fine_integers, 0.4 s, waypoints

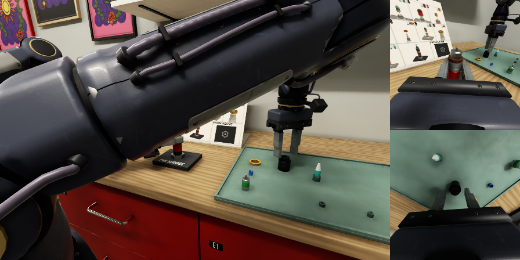R 591 -421 64, 0 0 -100, -68 74 0, 46. L 543 -99 82, 73 -68 -1, -68 -73 0, 29. Base. Camera 16 -403 288, 87 40 -29, 41 -91 -3
59089,-42076,6442,11428,-29254,-40,4644,54326,-9945,8247,17880,-7078,17802,2887,0,0,0

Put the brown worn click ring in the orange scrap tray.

58373,-37575,11026,14911,-27670,-18,4644,54332,-9926,8270,17883,-7079,17808,41,2,15,0
